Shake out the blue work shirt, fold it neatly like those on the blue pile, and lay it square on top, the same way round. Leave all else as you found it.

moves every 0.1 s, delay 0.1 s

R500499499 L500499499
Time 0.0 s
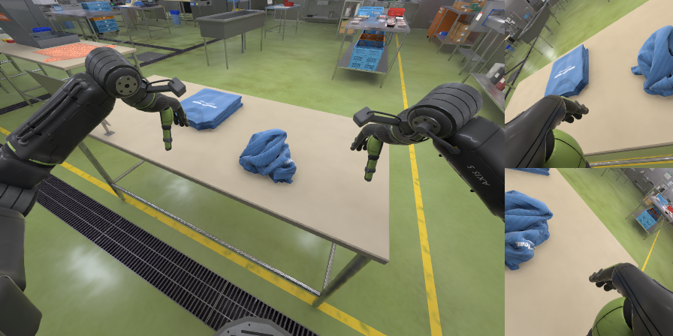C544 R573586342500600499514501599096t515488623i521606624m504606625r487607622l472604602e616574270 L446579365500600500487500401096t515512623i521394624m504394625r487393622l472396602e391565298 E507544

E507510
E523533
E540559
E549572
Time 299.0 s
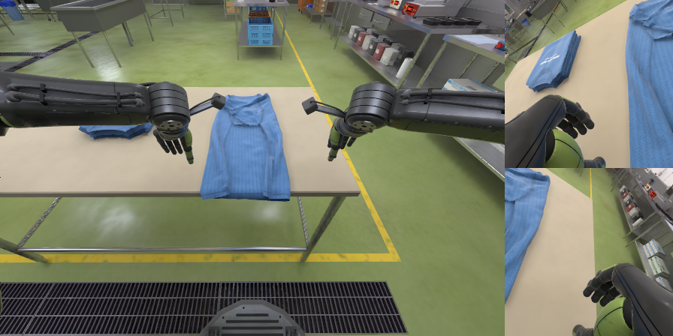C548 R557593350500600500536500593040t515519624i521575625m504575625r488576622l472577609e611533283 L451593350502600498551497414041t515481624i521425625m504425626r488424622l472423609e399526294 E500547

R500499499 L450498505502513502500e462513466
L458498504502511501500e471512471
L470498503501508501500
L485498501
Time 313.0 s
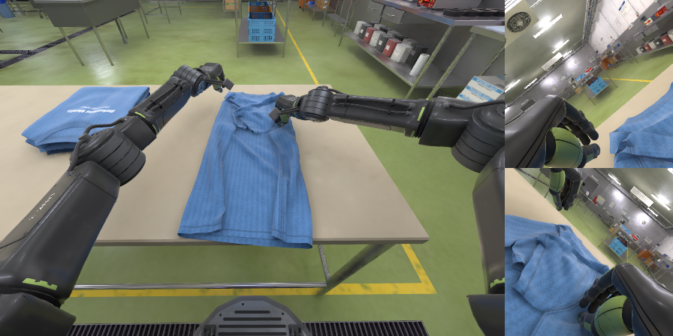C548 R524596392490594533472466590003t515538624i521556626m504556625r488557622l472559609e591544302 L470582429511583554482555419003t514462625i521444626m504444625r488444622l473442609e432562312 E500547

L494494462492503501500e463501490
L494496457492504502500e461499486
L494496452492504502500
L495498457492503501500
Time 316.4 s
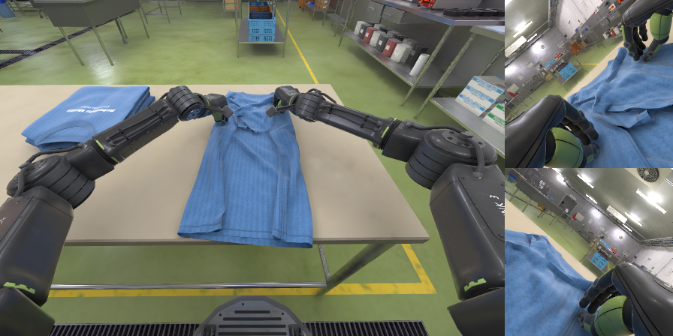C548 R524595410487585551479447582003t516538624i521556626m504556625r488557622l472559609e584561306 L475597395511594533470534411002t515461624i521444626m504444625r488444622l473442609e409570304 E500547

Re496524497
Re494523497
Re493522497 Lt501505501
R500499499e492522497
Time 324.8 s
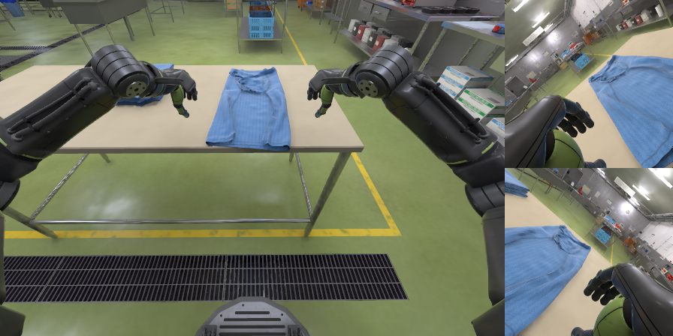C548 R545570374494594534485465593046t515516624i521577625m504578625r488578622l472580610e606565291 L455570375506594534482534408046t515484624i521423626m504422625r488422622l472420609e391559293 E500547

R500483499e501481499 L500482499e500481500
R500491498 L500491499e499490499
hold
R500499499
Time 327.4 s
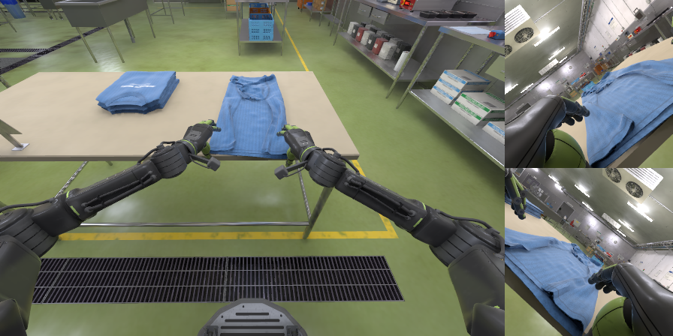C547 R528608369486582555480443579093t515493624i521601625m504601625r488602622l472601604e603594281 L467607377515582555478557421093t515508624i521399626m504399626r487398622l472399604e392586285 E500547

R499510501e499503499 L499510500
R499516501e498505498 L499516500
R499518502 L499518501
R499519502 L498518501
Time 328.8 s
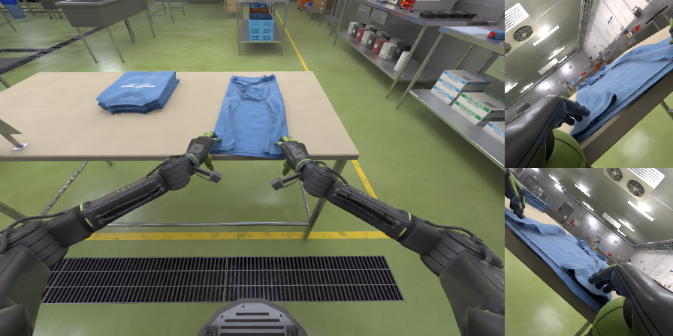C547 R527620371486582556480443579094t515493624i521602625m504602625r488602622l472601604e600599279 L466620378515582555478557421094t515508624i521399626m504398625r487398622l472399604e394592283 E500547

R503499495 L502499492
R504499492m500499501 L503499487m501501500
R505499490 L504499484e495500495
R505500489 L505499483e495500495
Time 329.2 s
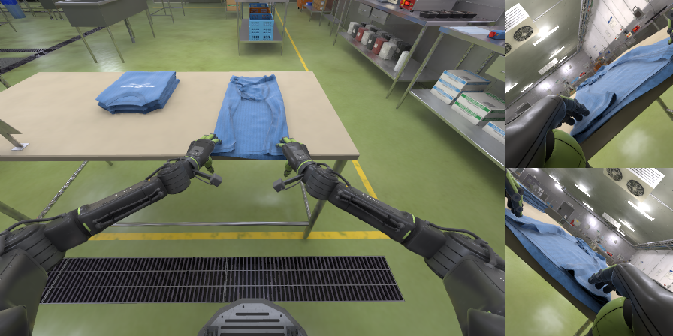C547 R528620369486582556480443579094t515493624i521602626m504602625r488602622l472601604e601599277 L467620374515582555478557421094t515508624i521399624m504398625r487398622l472399604e394593281 E500547

R505500489i500498500m500498500 L505499483i500500501
R505500490 L505499483
R505500490 L504499484i500501501m499502500
R504500492 L503500487
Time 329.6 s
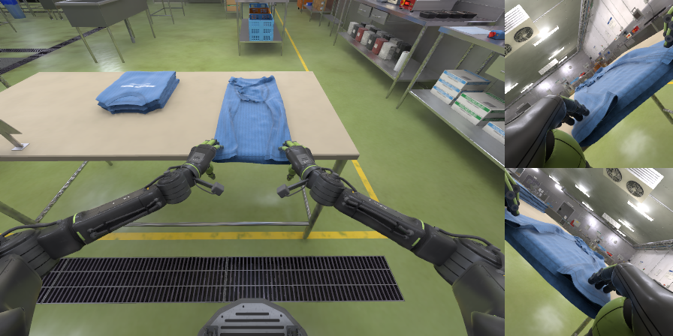C547 R530620364486582556480443579093t515493624i521601625m504601626r488602622l472601604e604599274 L469620366515582555478557421094t515508624i521398625m505398625r487398622l472399604e392594279 E500547

R503499494 L503499491
L502499495
hold
R500500499i499498501 Lm500501500
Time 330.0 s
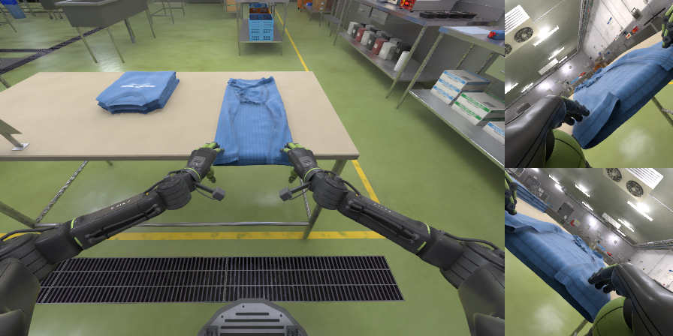C547 R531620363486582556480443579093t515493624i521601625m504601626r488602622l472601604e605599272 L469620363515582555478557421094t515508624i521399625m504399625r487398622l472399604e391595277 E500547

Rm499498500
hold
Li500501500
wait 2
Ri500498500 Lm501500500
Rm501499499
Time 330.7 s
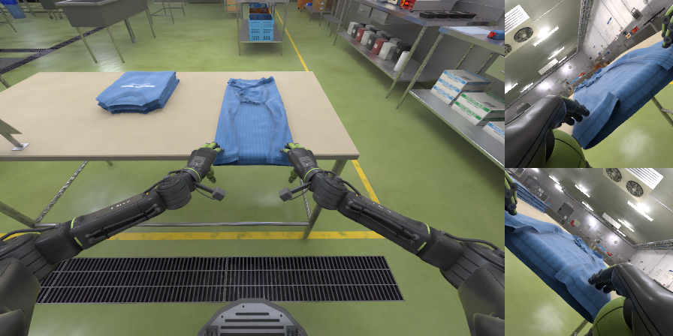C547 R531620363486582556480443579093t515493624i521601626m503601625r488602622l472601604e606599272 L469620363515582555478557421094t515508624i521399625m504399625r487398622l472399604e391595277 E500547

hold
Li500501501
hold
Ri501498501m500499501
Li500502500m500501500
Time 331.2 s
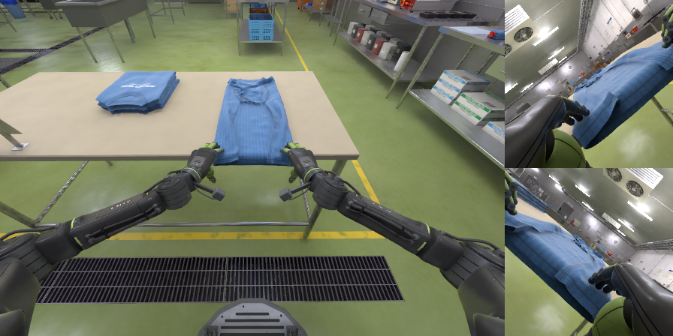C547 R531620363486582556480443579093t515493624i521601625m504601624r488602622l472601604e606599272 L469620363515582555478557421094t515508624i521398626m505399625r487398622l472399604e391595277 E500547

Lm499501500
L500500499
hold
Lm500500501
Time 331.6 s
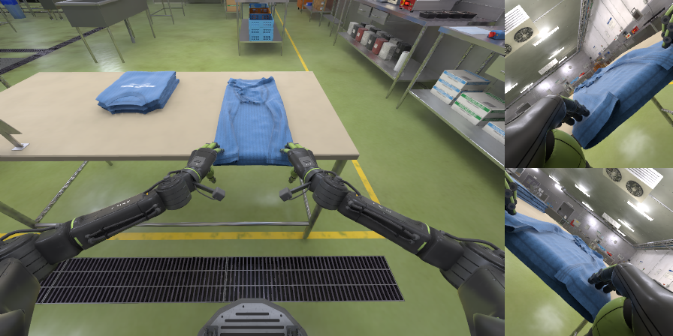C547 R531620363486582556480443579093t515493624i521601626m504601625r488602622l472601604e606599272 L469620363515582555478557421094t515508624i521399625m504399625r487398622l472399604e391595277 E500547

L500499499
Ri500498501
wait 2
Ri499497500 Lm500500499
Rm499499501
Lm500501499
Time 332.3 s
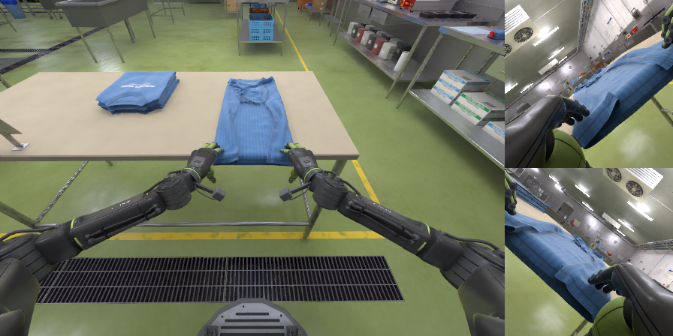C547 R531620363486582556480443579093t515493624i521601626m504601625r488602622l472601604e605599272 L469620363515582555478557421094t515508624i521399625m504399626r487398622l472399604e391595277 E500547

hold
Li500501501
hold
Lm500500501
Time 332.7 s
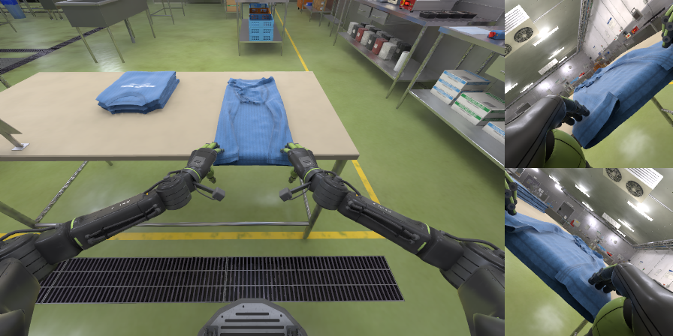C547 R531620363486582556480443579093t515493624i521601625m504601626r488602622l472601604e606599272 L469620363515582555478557421094t515508624i521399626m504399625r487398622l472399604e391595277 E500547

hold
Ri501498501m501500500
Li500501500
Rt500501500m500499499r500499500l500499500 Lt500499500m500501500r500501500
R500500500502500501500t500504501i500497501m500500499r500494500l500496502 L500500500502500499500t500497501i500498500r500504500l500503501
R500501501505500502500t500501500i500498500m500498500r500498500l500501500 L500501500505500498500t500498500m500502500r500501500l500502501
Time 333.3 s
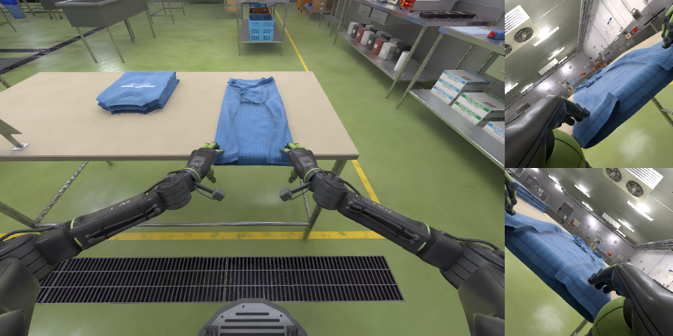C547 R531620363486582556480442579092t515494625i521601626m504601625r488601622l472600604e605599272 L469620363515582556478558421092t515507624i521401626m504399625r487399622l472399604e391595277 E500547

R499501501508500502500t500504501i500497501r500496500l500497502 L500501501508500498500i500500499m500502500r500501500
R499501502510500503500t500500499i500499499m500497500r500499500l500501500e495513490 L501501502511500497500t500499500i500501500m500501500r500503500l500502501
R499501502512500503500t500505501i500497501m500498500r500497500l500496502 L501502502512500497500t500489502i500506502m500504500r500505500
R498502502512500503500t500499499i500500499m500498500l500498501 L501502502512500497500t499496500i500505500m500505500
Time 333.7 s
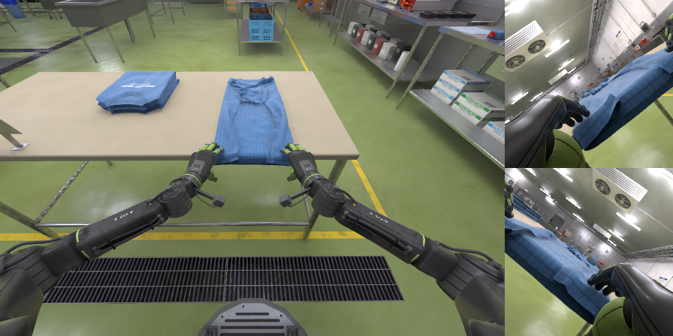C547 R531621364483573566482432571087t515497625i521598626m504599625r488597622l472598605e604603268 L470621365519573566480568430089t516505625i521400626m504401625r487402622l472402606e393600273 E500547

R498501502512500504500t500501500i500499500r500497500l500496502 L501501502512500496500i500503499e509518487
R499501502512500503500t500510501i500495501m500496500l500498501 L500502502512500497500m500504500r500502500l500502501
R499502502513500503500t500503500i500496500m500495500r500498500 L501502501512500497500t500500499i500502499
R499502502513500504500t500501499m500495500r500498500l500499500 L501502501512500497500t500495501i500503501r500505500l500505502
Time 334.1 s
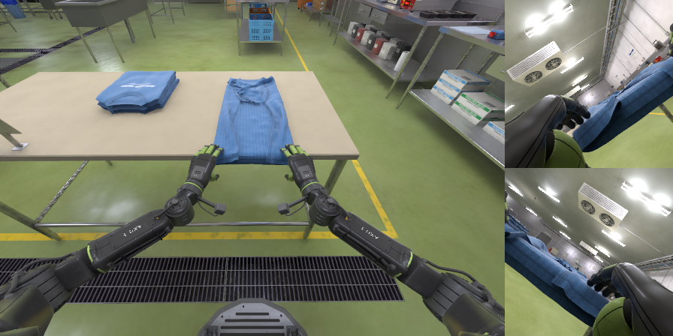C547 R530621366480559578485419557078t515502626i521595626m504596625r488594622l472595607e599612262 L470621366522559578484581443080t515501625i521404625m504406625r488406622l472404607e396608267 E500547

R499502501510500503500t500498499 L501501502510500497500t500499500i500504500m500502500r500501500l500499500
R499501501507500501500t500497499i500502499m500499500r500497500l500497501 L501501501508500498500t500496500i500504500r500505500l501505502
R500500501504500501500t500506500i500497500m500497500r500495500l500496502 L500500500505500499500t500489500i500507500m500503500
Rt500501500i499500500m500499500r500497500l500497501 Lt500501500i500501500m500501500r500502500l500503501
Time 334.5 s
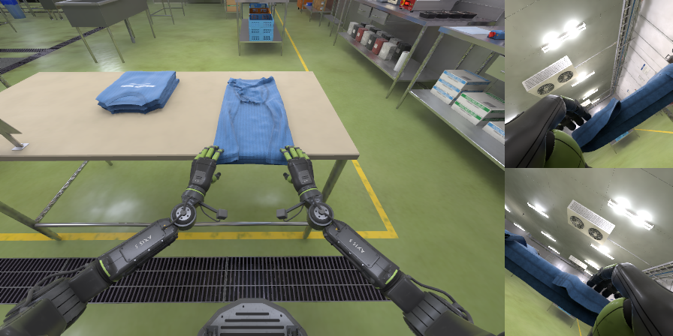C547 R530622367478548585488412546078t515500624i521594625m504592625r488591622l472593608e590620255 L471622367524548585487588454073t515496625i521409625m504408625r488410622l472408608e402614263 E500547

R500499499501500500500t500508501i500496501m500497500r500497500l500497501 Lt500504499i500498500m500499500r500496500l500497499
Rt500498500i500499500m500501500r500503500l500503499 Lm500499500
Rl500503499
Rt500498499m500499500r500501500l500501500 Lt500498500i500502500m500502500r500502500l500501500
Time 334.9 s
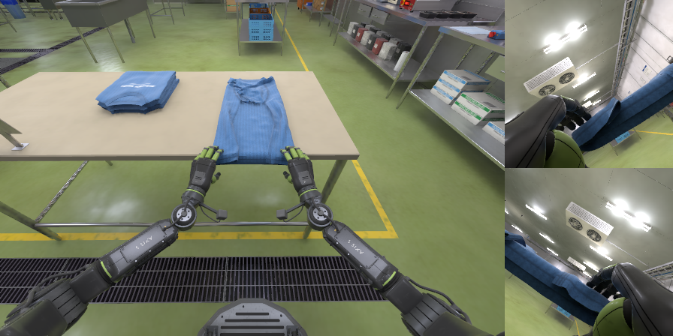C547 R530622367478547586489412545071t515505625i521591626m504591625r488590622l472592608e589621254 L471622367524547585487588455074t515498624i521409625m504408625r488408622l473407608e402615262 E500547

R500498499t500502500r500496500l500496501 L501498500t500495501m500501500r500507500l500505502
R500497499t500500499m500499500r500499500l500497501 L501497500t500497500i500501500m500501500r500501500
R500496499t500503500i500496500m500497500r500498500 L500496499t500495500i500502500m500501500r500504500l500504501
R500496500t500504500m500495500r500497500l500499500 L500496499t500501500i500501500r500501500l500501500
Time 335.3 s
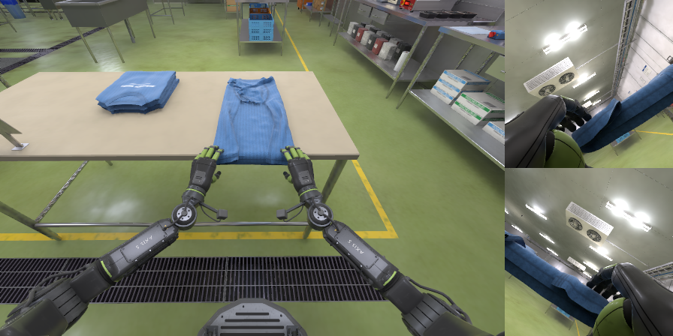C547 R530622367478547586488412545072t515504624i521591626m504590625r488589622l472589609e589621254 L471621367524547585487588455070t515494625i521410625m504409625r488411622l472411609e402615262 E500547

R500496500i500496500r500496500l500498500 L500497499t500497500i500505500m500505500r500503500l500501500
Rt500501500i500500499m499500500r500495500l500496500 L500497500t500496500i500505500m500505500r500504500l500502500
R500497499t500510500i500495500m500498500r500496500l500496500 L500496500t500496500i500505500m500505500
R500496499t500504500i500495500m500495500r500495500l500496500 L500496499t500499500i500501500m500501500r500505500l500504500
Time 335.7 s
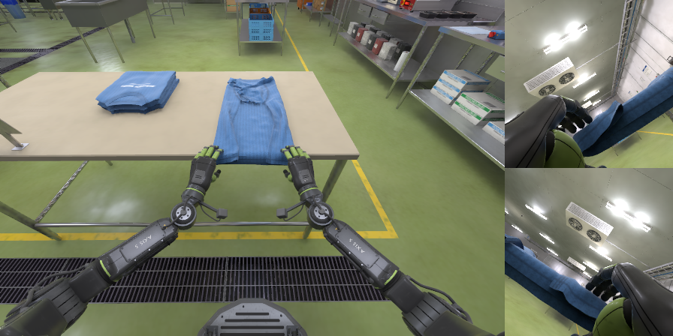C547 R530621367478547586488412545064t515508624i521587625m504586625r488584622l472586609e589621255 L471620367524547585487588455061t515491624i521415625m504414625r488415622l473414610e402615263 E500547

R500496499t500504500i500494500 L500497499t501489500i500506500m500503500r500505500l500504500
R500497500t500502500i500498500m500499500r500496500l500497500 L500497499t500496500i500505500m500505500r500505500
R500497500t500512499i500494500m500498500r500497500l500497500 L500496500t500496500i500505500l500502500
R500497499t500504500m500495500r500496500l500496500 L500496500t500498500i500505500m500505500r500504500l500503500
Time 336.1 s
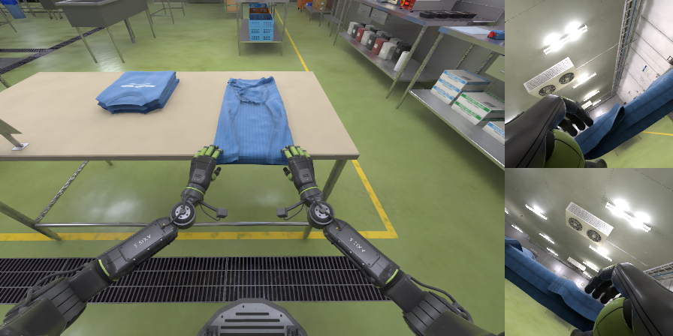C547 R530619367478547586488412545053t515514624i521582625m504582625r488580622l472582609e590620255 L471619367524547585487588455050t515484625i521421625m504418626r488421622l473419610e402614263 E500547

R500496499t500502500i500495500 L501497499t500497500m500505500
Rt500501500i500495500m500495500r500496500l500496500 L501497499t500493499i500504499m500502499r500504500l500505500
R500497500t500501500i500499500m500499500r500495500l500495500 Lt500499500i500501500m500502500r500502500l500501500
R500497500t500508499i500496500m500498500r500495500 L500497500t500495499i500503500m500502500r500505500l500506500
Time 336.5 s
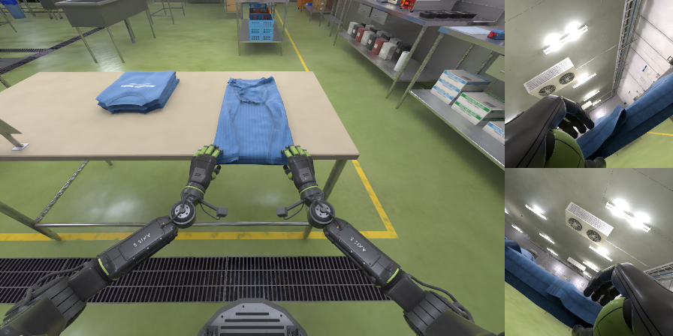C547 R529619367478547586488412545041t515520624i521575625m504576625r488575622l472577609e590620255 L471618368524547585487588455041t515480624i521426625m504423625r488425622l473423610e402614263 E500547

R500497500t500503500i500496500m500495500 Lt500501500i500500501m500501500r500502500l500501500
R500497499t500508498i500494499m500497499r500497500l500497500 L500497499t500496500i500504500m500505500r500505500l500503500
R500497499t501517496i500489498m500494499r500496500l500496500 Li500505500m500505500l500503500
R500497500499500500500t503528491i500484496m500492498r500496500l500496500 L500497500499500500500i500506500r500505500
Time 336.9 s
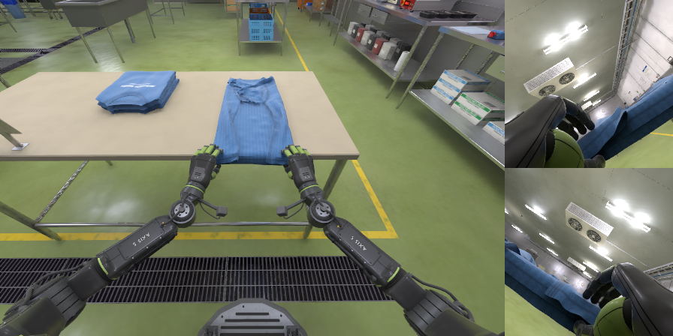C547 R529618367478547586488412545030t515526623i521570625m504572625r488570622l472573609e590620256 L471617368524547585487588455036t515478624i521428625m504426625r488430622l473426610e401614263 E500547

Rt503525491i500486496m500491498r500496500l500496500 Lt500496500i500505500m500505500l500504500
R500498499499500499500t502517493i499489497m500492498r500495500l500495500 L501497499499500501500i500505500m500505500r500504500l500505500
R500498499498500499500t501509497i499491498m500493499r500495500l500495500 Lt500496500m500505500
R500498500t501510496i499490497r500496500l500495500 L501497500499500500500t500496500i500505500m500505500r500504500l500505499
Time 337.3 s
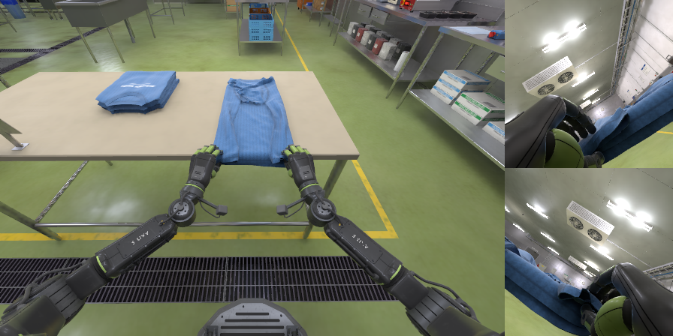C547 R529617367479548585488412547001t517546618i521561623m504565623r488565622l472567609e591619257 L471617368524548584486588454025t515474624i521434626m504433625r488434622l472431610e401613264 E500547

R500498500499500500500t501511495i500488496m500493498r500496500l500496500 L500497500498500500500t499496500m500505500l500504499
R501498500499500500500t501512495i500487496m500493498r500496500l501496500 L500497500t499496500i500505500m500505500r500505500l500505500
R501498500498500500500t501513494m500493498 L500498500499500501500t500496500m500505500
R500498500t501514494i499486495m500493498r500497499 L501498500t500496500i500505500m500505500r500505499l500505500
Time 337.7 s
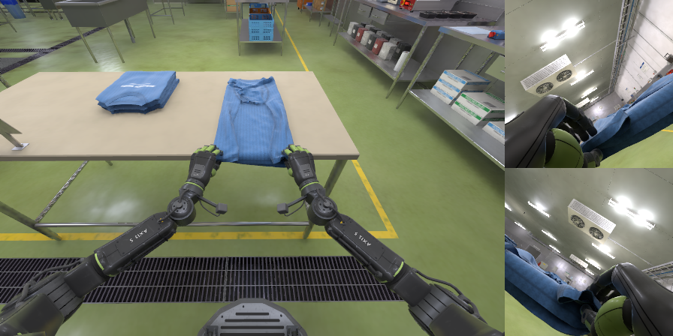C547 R529616367479550584488413548000t517546619i521560624m504562624r488561622l472562609e593618258 L471616368524550583486587452016t515470624i521439626m504438626r488439622l472437609e400612265 E500547

R500498500499500499500t501515493i499485495m501492498r500496499l500498500 L501498500498500500500t500495500m500505500
R500498500499500499500 Lt500495500i500506499m500506499r500504500l500505500
R500498500498500500500t502516492i500484494l500498500 L500499500499500500500t500495500i500508499m500507499r500504500l500505500
Ri500483494m500492497r500497500l500498500 L500499500499500501500t500494500m500507499r500505500l500505500
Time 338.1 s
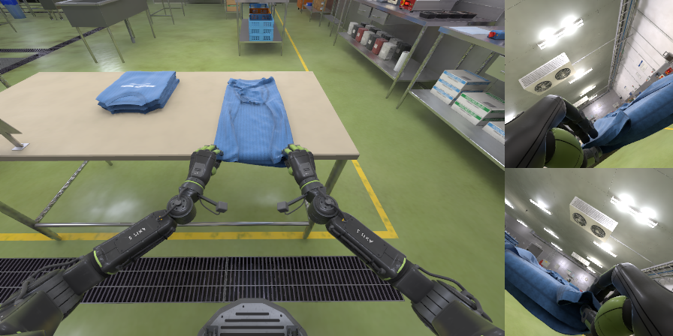C547 R529616367479552583487415550000t517546619i520560625m505561625r488558622l473559609e594616259 L472615368524552582486586450009t515466625i521442626m504442626r488444622l472442609e400611266 E500547

R500499500t502517492 Lt500493499i500508499m500507499r500505500l500505500
L500501500499500500500i500503498m500502498r500505500l500505500
Rt501518491i499483493m500492497r500497499l500499500 L500501500t501484495i499512496m500507497r500505500l501505500
Ri499482493m500491497 Lt502472489i498518493m501511495
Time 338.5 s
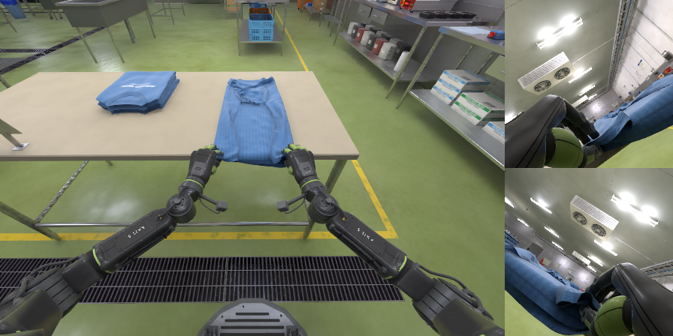C547 R529615368479553582487415551000t517546620i521560625m504561625r487557622l473558609e595616260 L472615368523552582486585450006t516464625i522443627m504443627r487449622l472449609e399611267 E500547

Rt501518491l500499500 Lt504465483i498524491m501514494
Rt501519491 Li498524490
Rm501491496r500497499l500499500 Lt504467483
Ri498481493
Rl500499500
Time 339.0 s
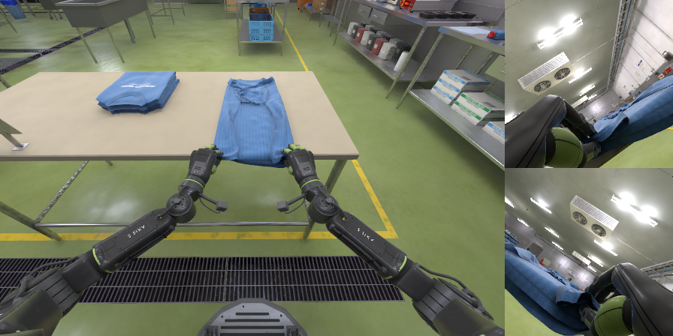C547 R529615368479553582487415551000t518546620i522560626m504560625r487557622l472556609e595616260 L472614368524552582486585450001t516461625i521444627m503445627r487452622l473451609e399611267 E500547

Rt501520490r501497500
Rm500490496r501496500l500499500
Ri499480492
hold
Rr501493497
hold
L500503499500500500500
R500501499502500501500 L500503496501500500500
R500500498504500501500l500499500 L500503493503500499500
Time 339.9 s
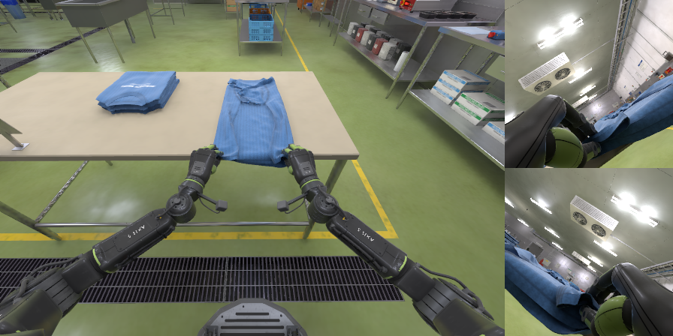C547 R529615368479552583487415551000t517546621i520560626m504559625r488554622l472555609e595616260 L472614368524552582486586450001t516461625i522444627m503445627r487452622l473451609e400611267 E500547

R500500496506500502500 L500503491505500498500
R500500495507500503500e486512485 L500502489507500498500
R500500495508500503500 L500501488508500498500
R500500495508500502500 L499500489508499498500
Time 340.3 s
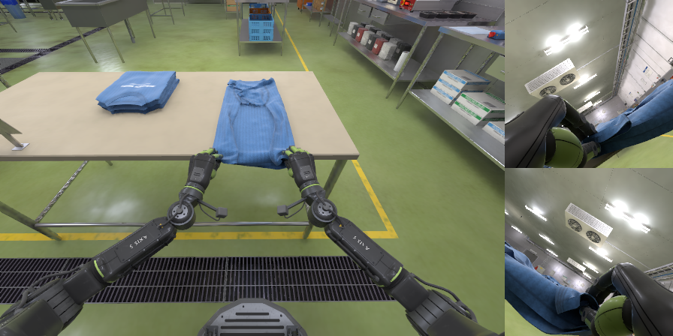C547 R529615366478545586489411544000t517546621i520561626m504559625r488550620l472554609e590620255 L472615364525545586488589457001t516461624i522444627m503445627r488452622l473451609e401614261 E500547

R500500494508500502500e493507492 L499500489508499498500r500501500
R500499495507500502500t502521490e496504495 L501499489507500498500
R499499496505500502500i500479492 L501499491505501498500
R499499497504500501500m501490496 L500498494504500499500
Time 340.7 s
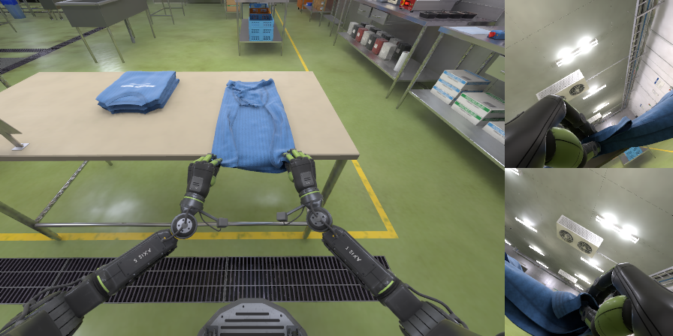C547 R529615364477534591491406533000t517546621i520561626m503559625r488549620l472554609e587623251 L471615360525534591491594467001t516460624i522444627m503445627r487453622l473451609e402617257 E500547

Rt502521489 L500499497502500500500
Ri498478491
Rl500499500
hold
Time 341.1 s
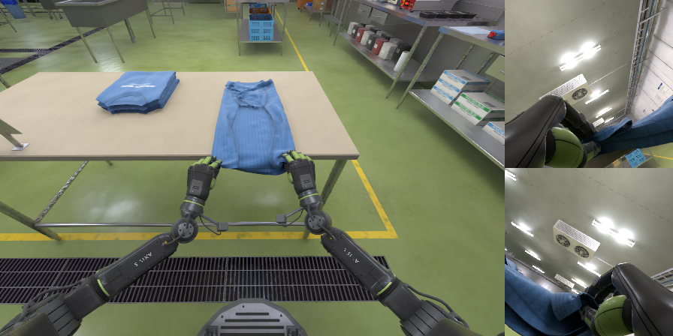C547 R529615364476531592492405530000t517547621i521561627m504559626r488549620l472554609e588623252 L472615358526531592491595470001t516460624i522444627m503445627r487453622l473451609e401617256 E500547

hold
hold
R501498500
hold
hold
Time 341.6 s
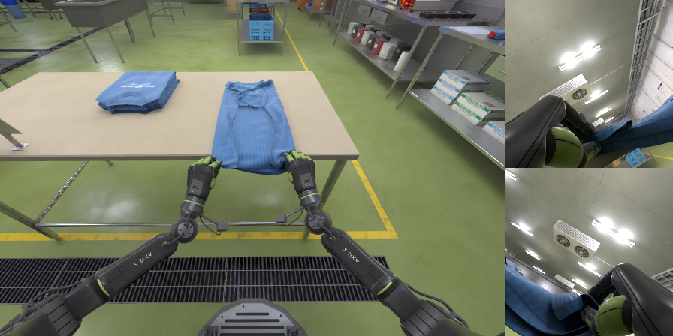C547 R529615364476531592492405530000t516547621i518561626m504559626r488549620l472553609e588623252 L472615359526531592491595470001t516460624i522444627m503445627r487453622l473451609e401617256 E500547

hold
L500497500t503470485i498522490m501511494r500499500l500499500
L500495500t501482492i499513494m501506496r500495500l499495500
L500493499t500502499i500498498m501495498r499484502l499488501
L500492498t499505500i501496499m501497499r501494499l499488501
